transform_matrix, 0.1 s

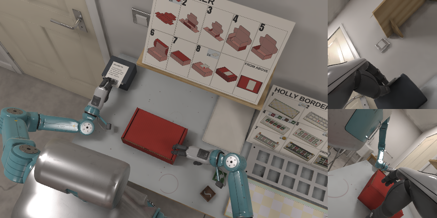R 364 -169 948, -2 42 -91, -4 91 42, 90, tips 15 -5 125, 21 99 126, 4 99 126. L 526 257 938, 90 5 -44, -44 -3 -90, 1, tips 15 -38 125, 21 -54 126, 4 -55 126. Base. Camera 9 -245 2281, 35 17 -92, 44 -90 0
right matrix: -0.999 -0.038 -0.016 0.364 -0.041 0.907 0.418 -0.169 -0.002 0.419 -0.908 0.948; gripper: 0.090; thumb: 0.015 -0.005 0.125; index: 0.021 0.099 0.126; middle: 0.004 0.099 0.126
left matrix: 0.057 -0.435 0.898 0.526 -0.998 -0.028 0.050 0.257 0.003 -0.900 -0.436 0.938; gripper: 0.001; thumb: 0.015 -0.038 0.125; index: 0.021 -0.054 0.126; middle: 0.004 -0.055 0.126
base: 0.000 0.000 0.000

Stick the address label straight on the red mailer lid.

right gripper: 0.089
left matrix: 0.057 -0.437 0.898 0.526 -0.998 -0.028 0.050 0.257 0.003 -0.899 -0.438 0.937; gripper: 0.000; thumb: 0.016 -0.047 0.121; index: 0.021 -0.046 0.123; middle: 0.004 -0.049 0.124
